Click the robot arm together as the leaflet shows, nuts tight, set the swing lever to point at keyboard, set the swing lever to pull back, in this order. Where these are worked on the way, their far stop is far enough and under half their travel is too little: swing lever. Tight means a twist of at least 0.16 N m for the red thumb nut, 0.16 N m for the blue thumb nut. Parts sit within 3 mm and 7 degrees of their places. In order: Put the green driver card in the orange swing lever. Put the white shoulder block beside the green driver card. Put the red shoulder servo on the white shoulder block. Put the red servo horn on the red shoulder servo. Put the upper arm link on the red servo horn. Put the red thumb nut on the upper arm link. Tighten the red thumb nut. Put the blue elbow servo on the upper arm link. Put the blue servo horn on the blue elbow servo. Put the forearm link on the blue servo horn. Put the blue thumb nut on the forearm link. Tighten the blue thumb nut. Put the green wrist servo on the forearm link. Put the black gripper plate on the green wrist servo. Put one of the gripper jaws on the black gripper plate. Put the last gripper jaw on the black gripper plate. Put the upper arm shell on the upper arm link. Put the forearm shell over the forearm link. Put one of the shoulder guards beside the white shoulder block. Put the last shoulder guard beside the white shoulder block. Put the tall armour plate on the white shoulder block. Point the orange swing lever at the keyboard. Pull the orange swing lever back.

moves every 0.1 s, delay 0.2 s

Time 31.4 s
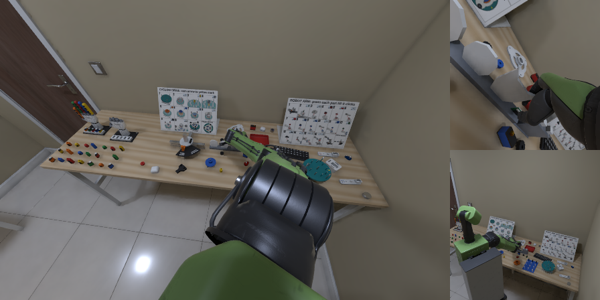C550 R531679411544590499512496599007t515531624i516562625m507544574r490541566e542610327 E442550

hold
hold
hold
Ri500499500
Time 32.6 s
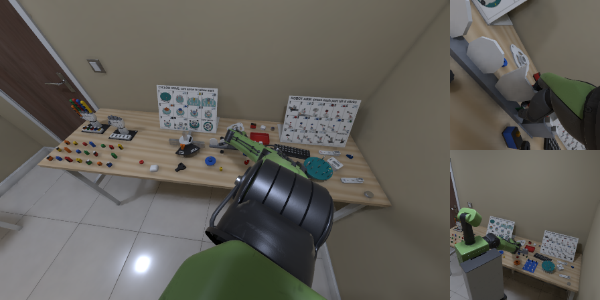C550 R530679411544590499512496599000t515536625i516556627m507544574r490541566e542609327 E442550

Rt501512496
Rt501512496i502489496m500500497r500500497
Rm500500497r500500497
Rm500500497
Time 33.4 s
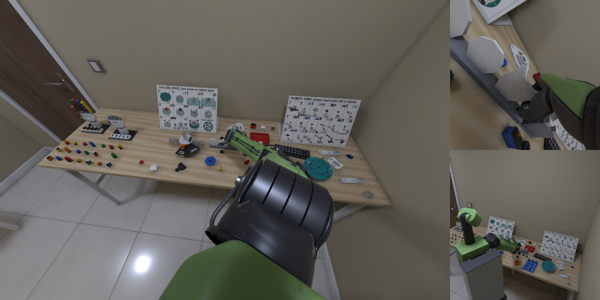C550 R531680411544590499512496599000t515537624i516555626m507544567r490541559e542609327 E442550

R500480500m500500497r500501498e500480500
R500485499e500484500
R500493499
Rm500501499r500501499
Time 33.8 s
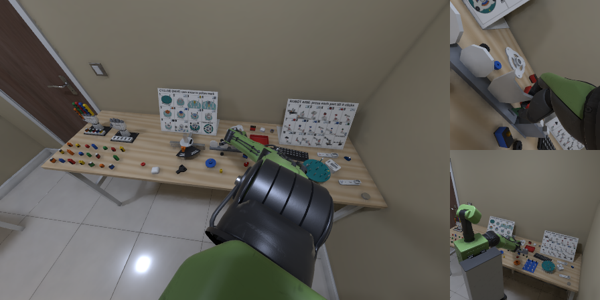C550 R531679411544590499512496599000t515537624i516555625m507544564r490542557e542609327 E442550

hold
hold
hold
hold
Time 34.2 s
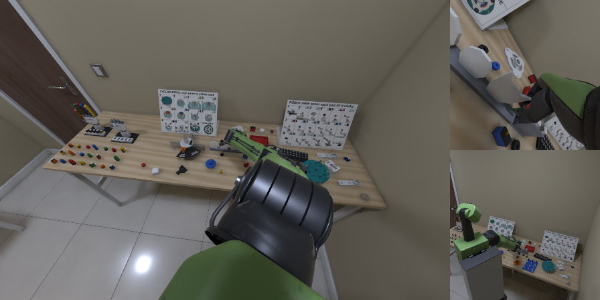C550 R531680411544590499512496599000t515537624i516555625m507545563r490543556e542609327 E442550

hold
hold
hold
R499489500500500498500
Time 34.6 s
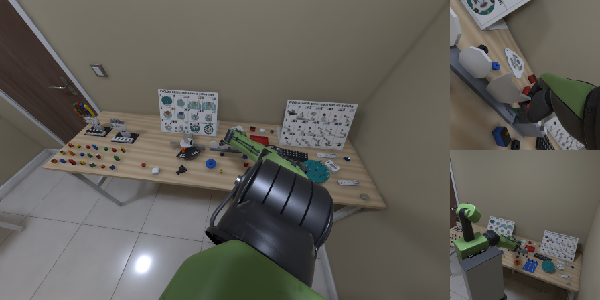C550 R531679411544590499512496599000t515537624i516555625m507545563r490543556e542609327 E442550

R499477501500500495500
R499464506502499494500
R499457512504497494500
R498458522508492497500
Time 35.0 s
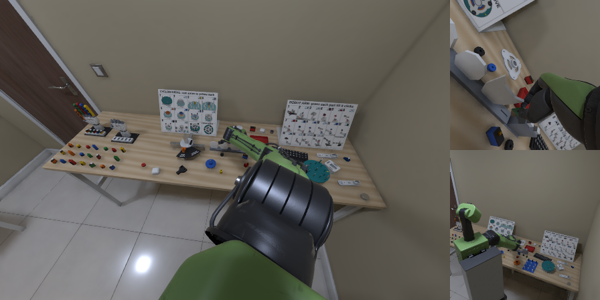C550 R530671412549587500511494599000t515537624i516555625m507545563r490543556e544607328 E442550

R496463530511489501500
R494467532512486504500
R491467531512485504500
R488467527511484504500
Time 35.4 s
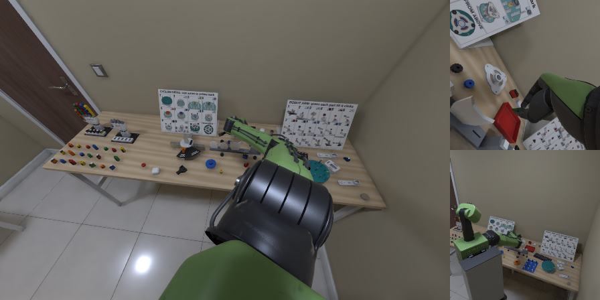C550 R529655424548585520497480598000t515537624i516555625m507545563r490543556e550599332 E442550

R484466524511484504500
R482466521510483504500
R480466518509483504500t503511497
R478467514508483504500
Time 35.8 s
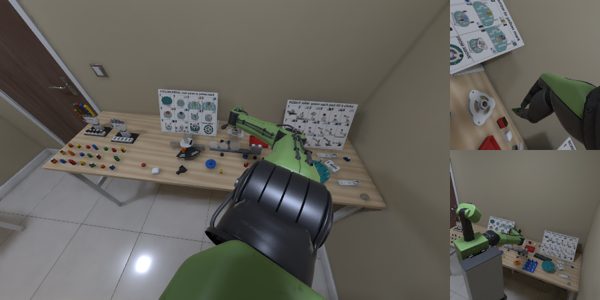C550 R522641435536583542476464590000t515537624i516555625m507545563r490543556e555591335 E442550

R475468511507482504500
R474469507506481503500
R472470504505481502500
R471471500504481502500
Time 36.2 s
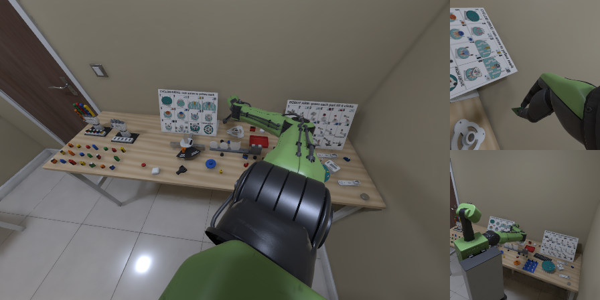C550 R511628440519579558456454577000t516537624i516555626m507545563r490543556e559581338 E442550

R470473497503481502500
R468475493502481502500
R468478490501481502500
R469480487500481501500
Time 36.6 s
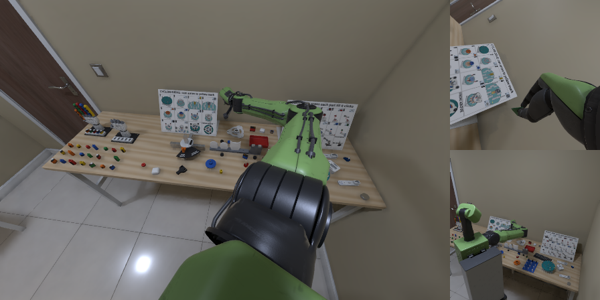C550 R498616439500576565439449560000t516537624i516555626m507545563r490543556e560571341 E442550

R469481484500480500500
R469483481499480500500
R470485478498481500500
R472487475497481499500
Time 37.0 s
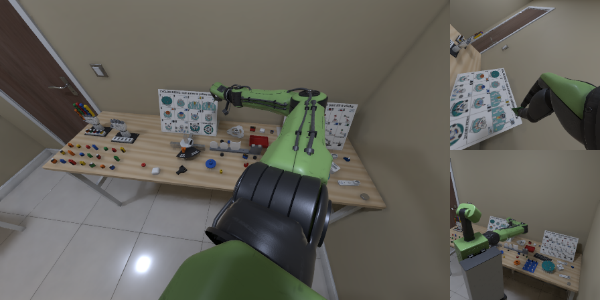C550 R484608433482576562425448541000t516537624i516555626m507545563r490543556e560562343 E442550

R473489473497481498500
R475491471496481498500
R476493470495481498500
R479494469495481497500
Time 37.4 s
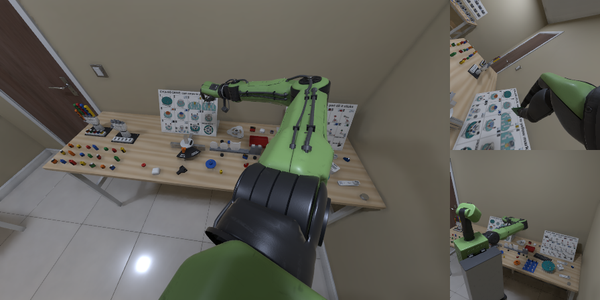C550 R473605421468579552415452521000t516537624i516555626m507545563r490543556e558554345 E442550

R482495470495483497500
R489497479496490498500
Rt501511496
hold
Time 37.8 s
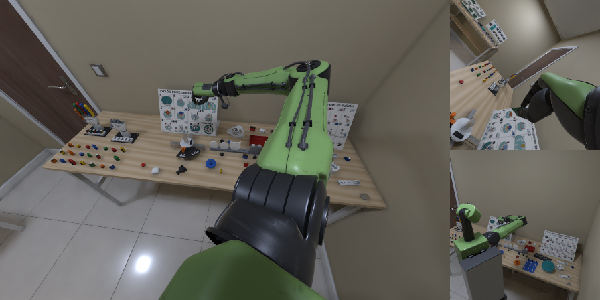C550 R465602410461584538410456504000t516537624i516555626m507545563r490543556e555546346 E442550

hold
hold
hold
R500500500
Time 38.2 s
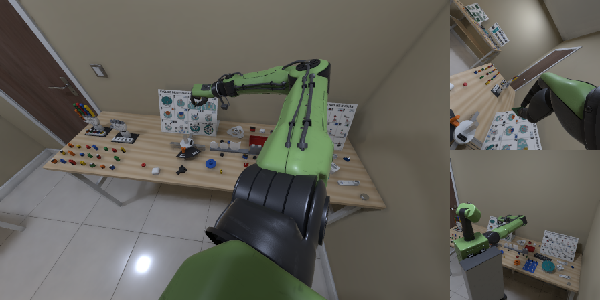C550 R465603409461584538410456504000t516537624i516555626m507545563r490543556e555546346 E442550

R500503500e500505500
R500509500e500510500
R500514500e500515500
R499518500e500518500
R499522500e500522500
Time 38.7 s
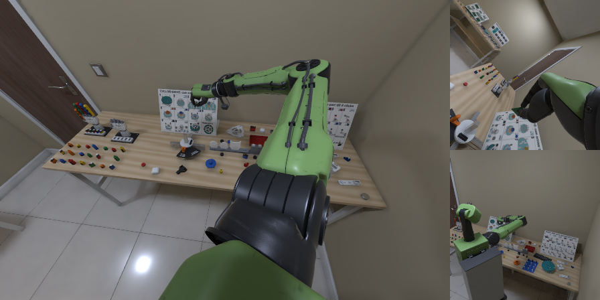C550 R465603409461584538410456504000t516537624i516555626m507545563r490543556e555547346 E442550

R500525500e501525500
R500529500e502527499
R500526500500499500500e501526500
R499524500e501524500
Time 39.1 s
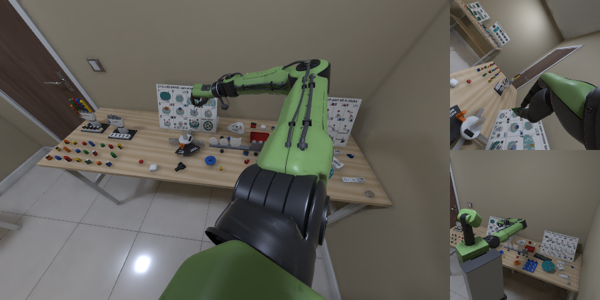C550 R465603409461584538410456505000t516537624i516555626m507545563r490543556e555548346 E442550

R498524501e500524500
R498525500e501524500
R499524501e500524500
R499523501e500523500
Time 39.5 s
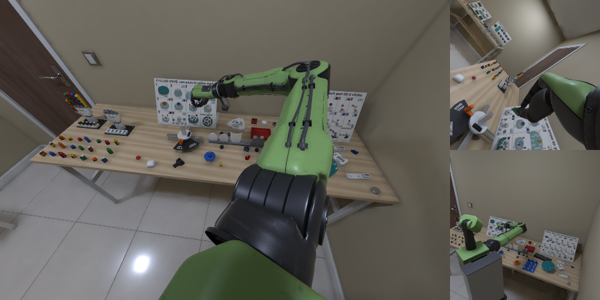C550 R465604409461584538410456504000t516537624i516555626m507545563r490543556e555549346 E442550

R499523501e500523500
R498523501e500523500
R499524501e500524500
R499525501e501525500
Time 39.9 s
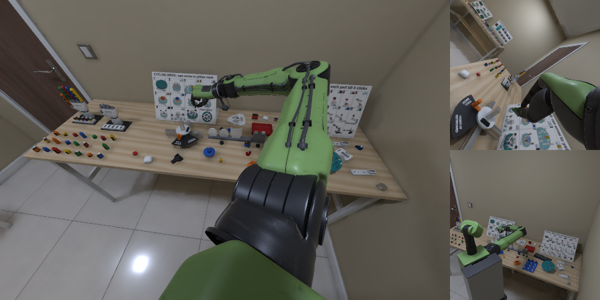C550 R465604409461584538410456504000t516537624i516555626m507545563r490543556e555548346 E442550

R499525501e501525500
R499524501e500523500
R498524501e500523500
R498524501e500524500
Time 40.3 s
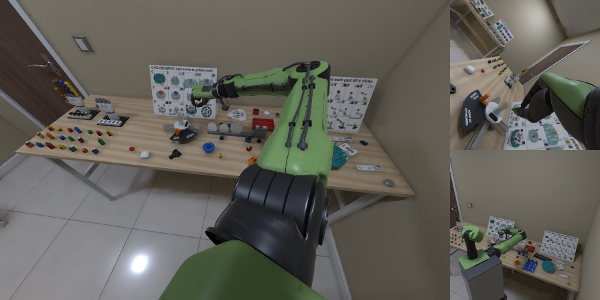C550 R465604409461584538410456504000t516537624i516555626m507545563r490543556e555549346 E442550

R498523501e500523500
R499523501e500523500
R499524501e500524500
R499524501e501524500
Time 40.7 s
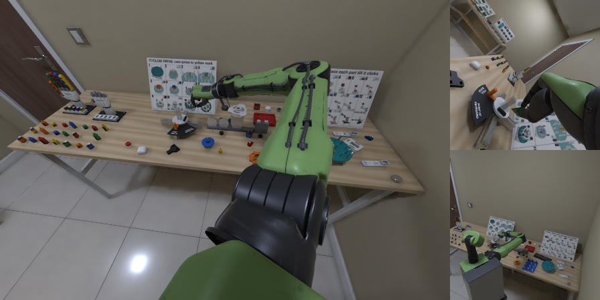C550 R465604409461584538410456504000t516537624i516555626m507545563r490543556e555548346 E442550

R499522501e500523500
R499517501e499519500
R499512500e499514500
R499508500e501507500
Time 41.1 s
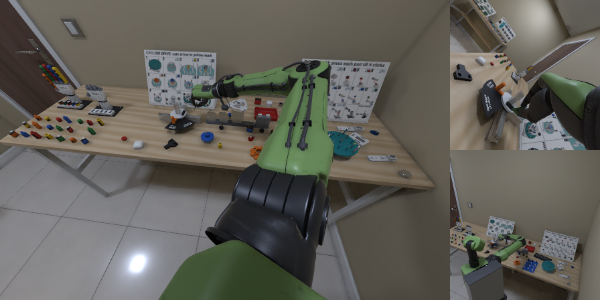C550 R465603409460584538410456504000t516537624i516555626m507545563r490543556e555548346 E442550

hold
R500501499
hold
hold
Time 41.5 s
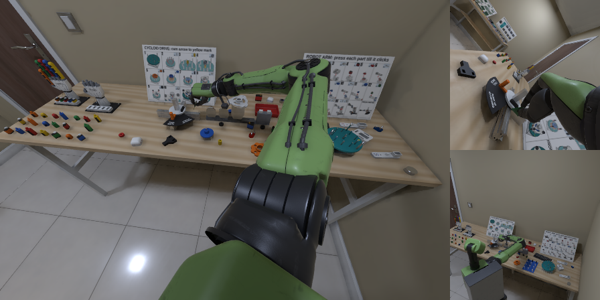C550 R465602409460584538410456504000t516537624i516555626m507545563r490543556e555546346 E442550

R500492507500501494500
R498482515500503487500
R489475516500503484500
R479474512501502483500
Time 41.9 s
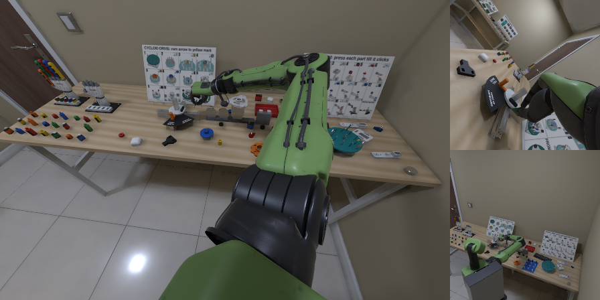C550 R465599412468587538407463505000t516537624i516555626m507545563r490543556e549538347 E442550

R469476507501502484500
R460480503502502485500
R456492496504501487500
R459505493507500489500
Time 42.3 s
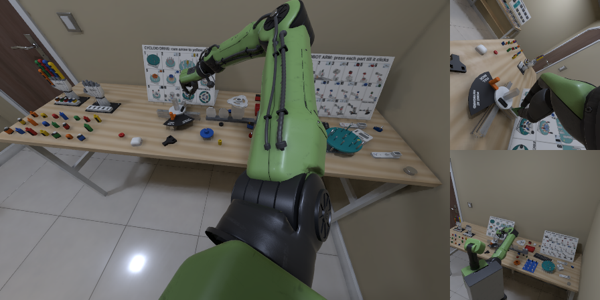C550 R454589416490591540401485508000t516537624i516555626m507545563r490543556e526519347 E442550

R475519494510501493500
R491527496511502496500
R500527497510502497500
R501520498507502498500
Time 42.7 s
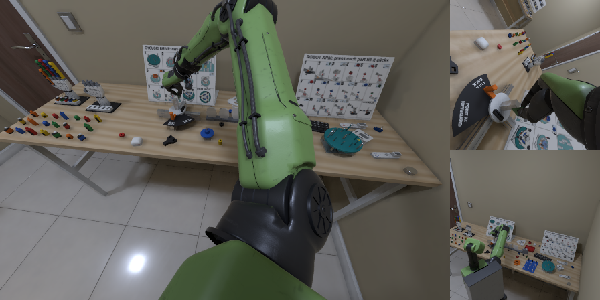C550 R443595414501586551400496508000t516537624i516555626m507545563r490543556e510516345 E442550

R500510498
R500503499501500499500
hold
R501500500500500500500
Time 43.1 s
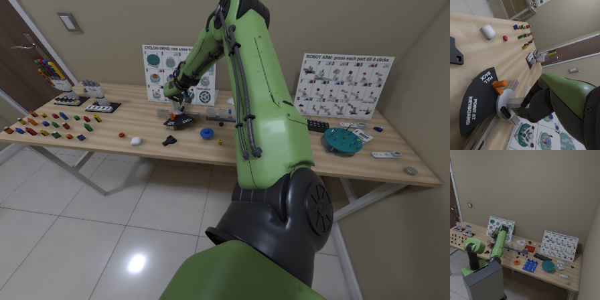C550 R443601414504583556400498510000t516537624i516555626m507545563r490543556e508517346 E442550

hold
R501500500
R501500501501500500500
hold
hold
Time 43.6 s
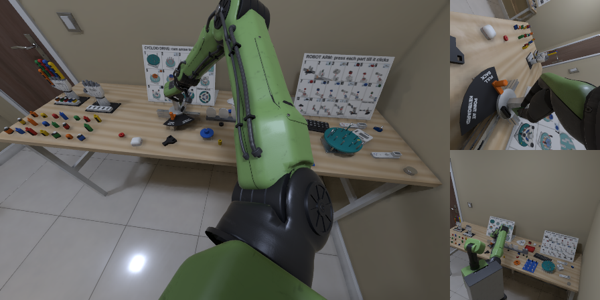C550 R444601414504583556400498510000t516537624i516555626m507545563r490543556e509517346 E442550

hold
R500503500
R500508500e499508500
R500514500e500514500
R500515500e500516500
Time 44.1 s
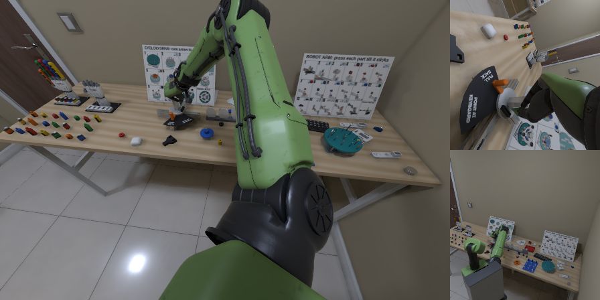C550 R444601414504582557401498510000t516537624i516555626m507545563r490543556e508518346 E442550

R500509500
hold
R500501499
hold
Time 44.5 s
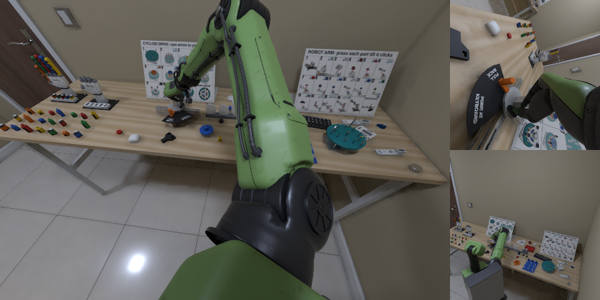C550 R444601414504582557401498510000t515538624i516555626m507545563r490543556e508517346 E442550

hold
hold
R500500500
R500498500
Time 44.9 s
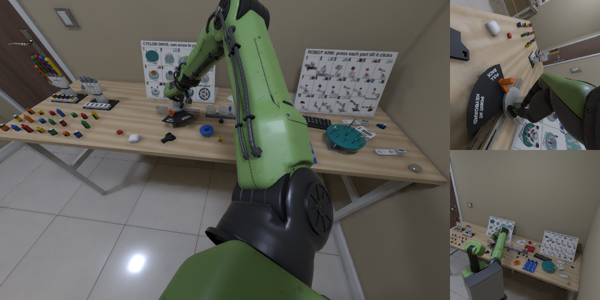C550 R444601414504582557401498510000t515538624i516555626m507545563r490543556e508517346 E442550

hold
hold
hold
R499499500
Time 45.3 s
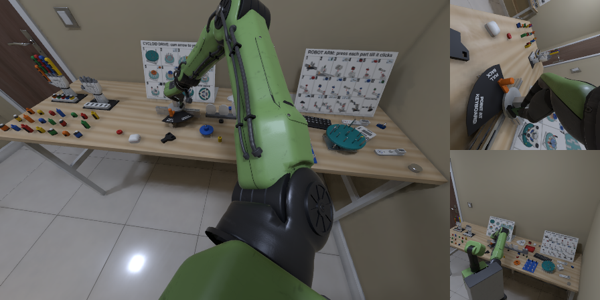C550 R444601414504582557400498509000t515537624i516555626m507545563r490543556e509517346 E442550

hold
hold
hold
R499500499
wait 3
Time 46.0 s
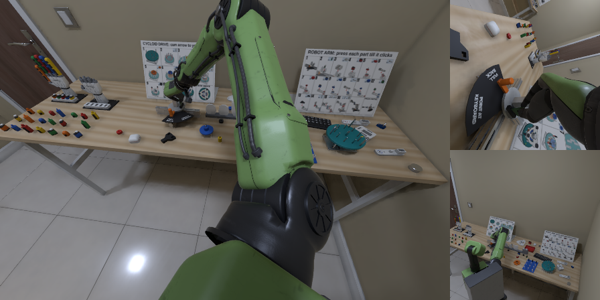C550 R443601414504582557400498510000t515537624i516555626m507545563r490543556e508517346 E442550

R500500500
R500502500
R500503500
R500502500500500500500
hold
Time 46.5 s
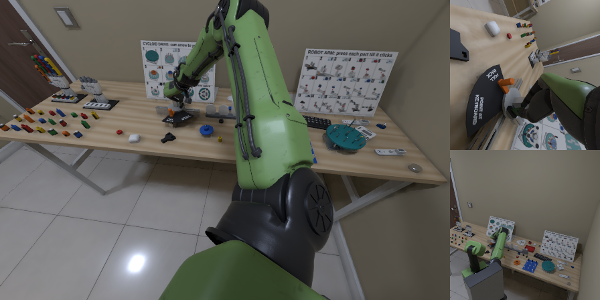C550 R444601414504582557401498510000t516537624i516555626m507545563r490543556e508517346 E442550

hold
R499501500
R499502500e500503500
R500503500
hold
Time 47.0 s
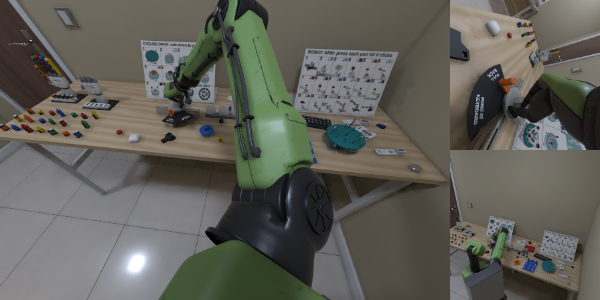C550 R443601414504582557401498510000t516537624i516555626m507545563r490543556e508517346 E442550

hold
hold
hold
hold
R500502501
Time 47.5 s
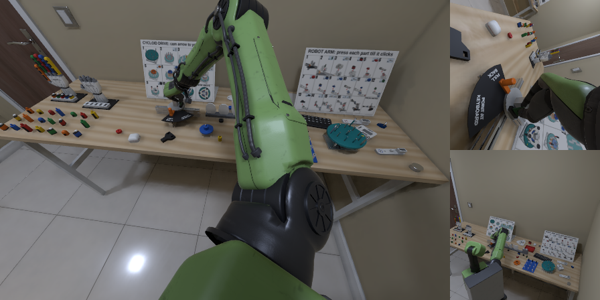C550 R443601414504582557401498510000t516538624i516555626m507545563r490543556e508517346 E442550

hold
hold
hold
Rt501506498i501494498
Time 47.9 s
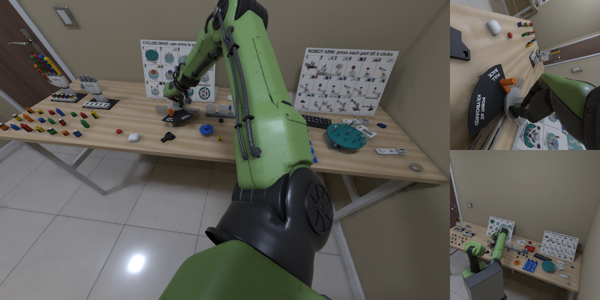C550 R443601414504582557401498510000t516538624i516555626m507545563r490543556e507517346 E442550

R500501500t500501500i500499500
Rt500499500i500501500
Rt500497500i500502500
Rt501497500i500503500
Rt500498500
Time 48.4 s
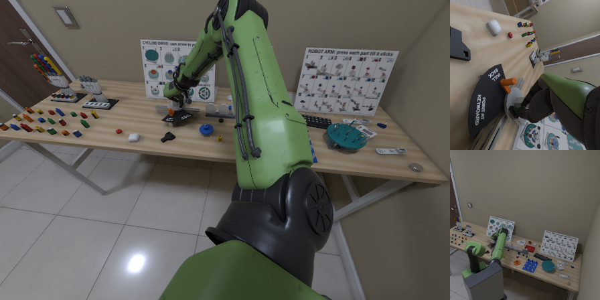C550 R443601414504582557401498510000t515536624i516557626m507545563r490543556e508517346 E442550

Ri499503500m500499503r500499503
Rm500498504r500498506
R500497500m500499507r500498506
R500492501499499501500t500499500r500499505
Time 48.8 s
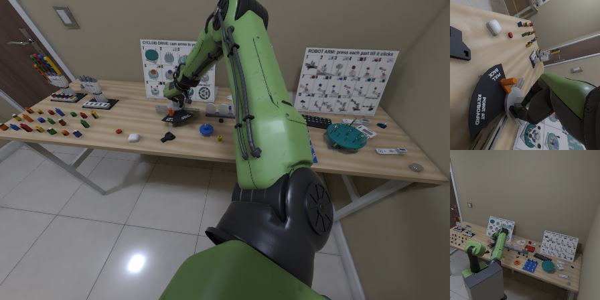C550 R444602414504582557401498510003t515534624i516560626m507544565r490541559e508517346 E442550

R500488501499498502500i500501500m500500504
R500486500499498502500
R502488502499498501500i500502500m500500502
R506494506
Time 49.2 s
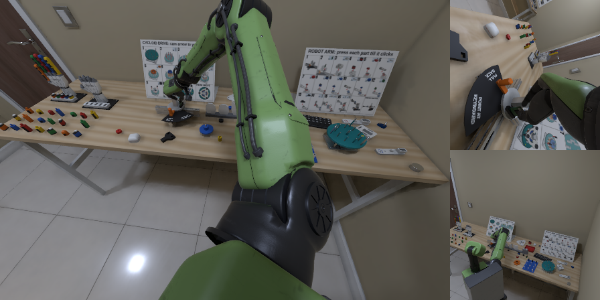C550 R443597414502583556400496508004t515533624i516560625m507543571r490540564e510516346 E442550

R508499509
R509500510r500500501
R508501508500501500500m499500501
R504503504501501500500i500499500r500500502
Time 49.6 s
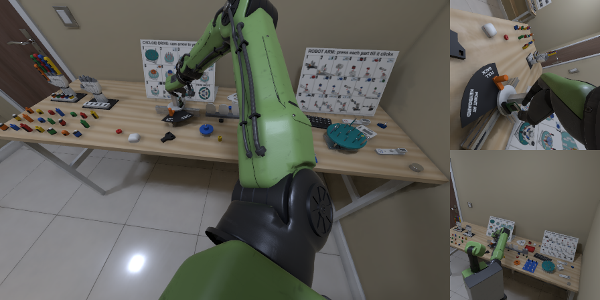C550 R446596417501583555400497507005t515533624i516561625m507543572r490540564e512517346 E442550

R500506501501501499500m500500501
R499507500501501499500m500500501
R499506500
R500507499501501499500
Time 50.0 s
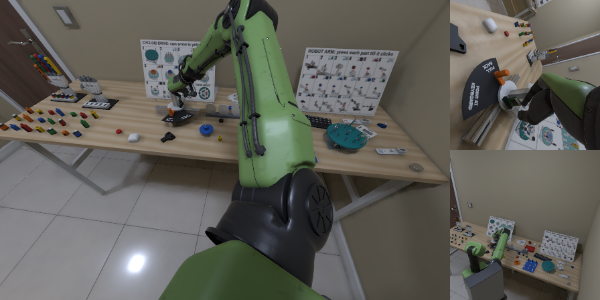C550 R448598419503582556400497509004t515533624i516561625m506543574r490540566e512518347 E442550

R500508499
R500509499
R500509498499500499500
R500508498499500499500
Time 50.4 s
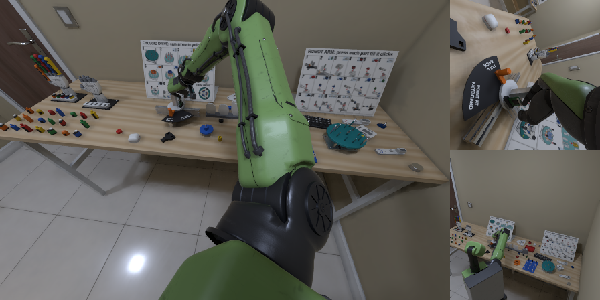C550 R447599419504581558401498510005t515533624i515562626m506543574r490540566e511518347 E442550

R501504498498499500500
R501494498497497501500
R501489499497497501500
R501490501
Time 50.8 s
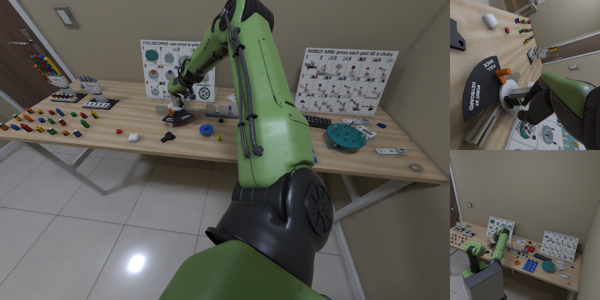C550 R448598418503582557400497509005t515533624i516561626m506543574r490540566e512518347 E442550

R500496500499499500500
hold
hold
hold
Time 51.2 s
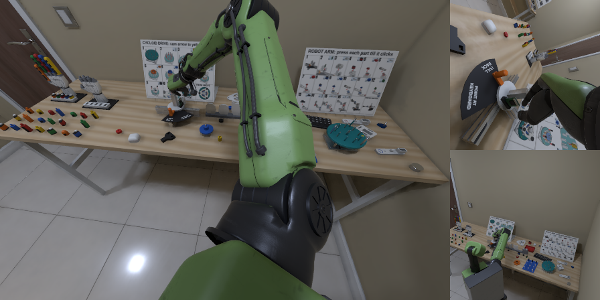C550 R448596419502583555400497508004t515533624i516561626m506543574r490540566e513517346 E442550

hold
R500499500
R500499500
hold
R500500499
R499502499
R499504499501501500500
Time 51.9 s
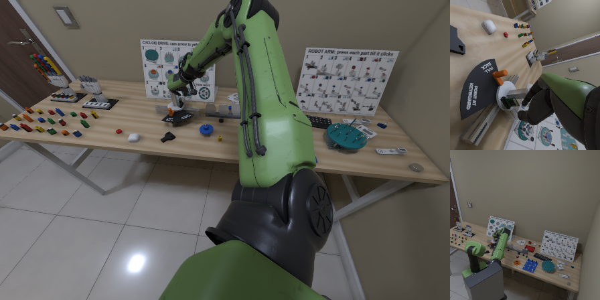C550 R448596419502583555400497508004t515533624i516561626m506543574r490540566e513517346 E442550

R499506500
R500507500501501499500
R500506500
R500506499500501500500
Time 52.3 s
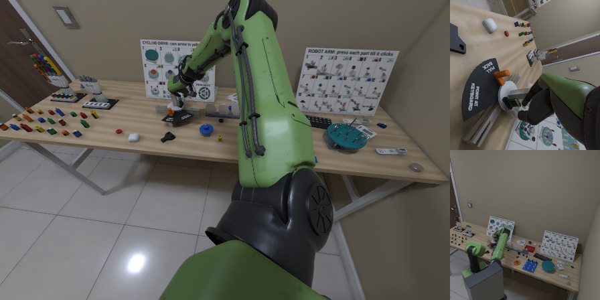C550 R447598419503583556400498509004t515533624i516561626m506543574r490540566e512518347 E442550

R500506499500501500500
R500508499500501499500
hold
R500505499
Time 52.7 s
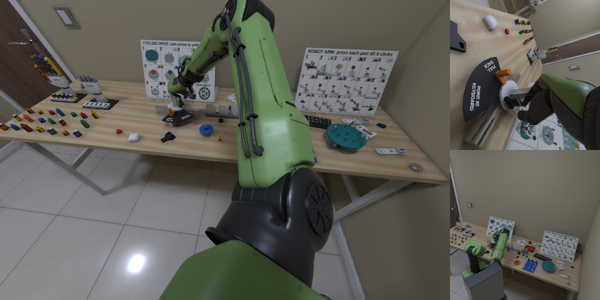C550 R447599419504582557401497511004t515533624i515561625m506543574r490540566e511518347 E442550

R501496499498498500500
R501487499497497501500i500501500
R501486501
R501493500500499501500
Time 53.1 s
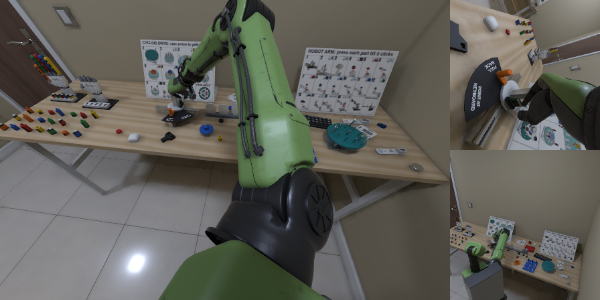C550 R447597418502583556400497509004t515533624i516561625m506543574r490540566e512518346 E442550

Ri499500500
Ri500499500
R499501500
R498504496
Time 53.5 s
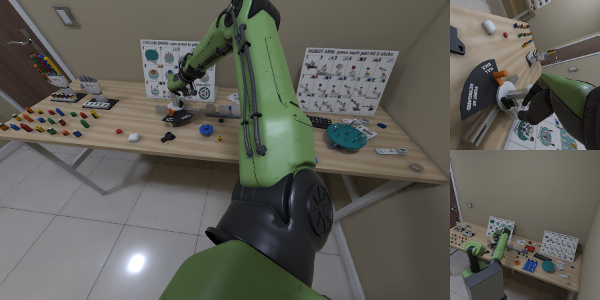C550 R448596418501583556400496508004t515533624i515561625m506543574r490540566e513517346 E442550

R496508492
R497509493500500499500i500501500
R498508497500501499500
R500506499
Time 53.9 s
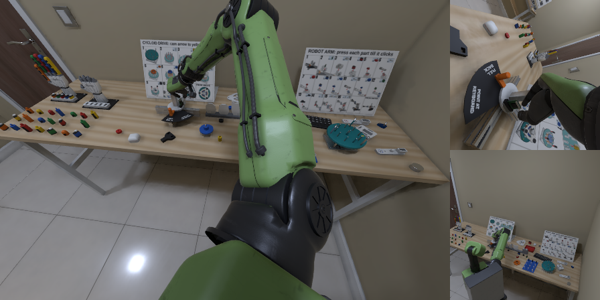C550 R447598416502583556400497508004t515533624i516560625m506543574r490540566e512517346 E442550

R501504499
R502504499
R502505499500500500500
hold
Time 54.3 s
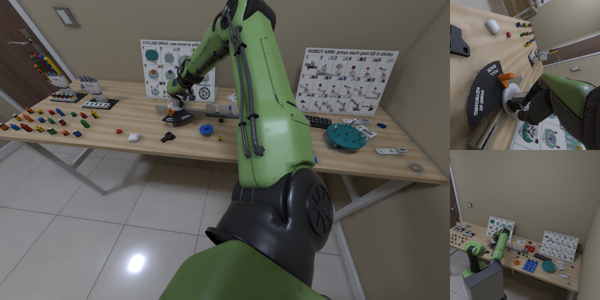C550 R447600416503583556400497509005t515533624i515561625m506543574r490540566e511518347 E442550

Ri500499500
R501501501499499500500
R501497501
R501491502499498501500
